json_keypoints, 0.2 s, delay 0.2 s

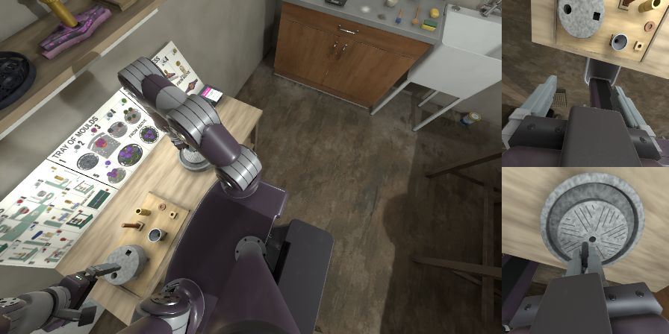R 410 -308 124, -13 -6 -99, 50 -86 -1, 13. L 299 250 332, 0 0 -100, 0 -100 0, 94. Base. Camera -36 -53 905, 14 -33 -93, -92 -39 0
{"right": {"points": [425.5, -300.3, 242.6, 402.1, -293.9, 123.9, 418.6, -322.3, 123.7]}, "left": {"points": [298.9, 249.8, 452.5, 298.8, 192.8, 332.5, 298.8, 306.8, 332.5]}, "base": [0.0, 0.0, 0.000]}

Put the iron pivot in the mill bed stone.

{"right": {"points": [428.6, -316.3, 231.2, 408.5, -316.6, 112.4, 418.6, -333.8, 112.4]}, "left": {"points": [299.1, 250.1, 452.3, 299.1, 193.2, 332.3, 299.1, 307.2, 332.4]}}
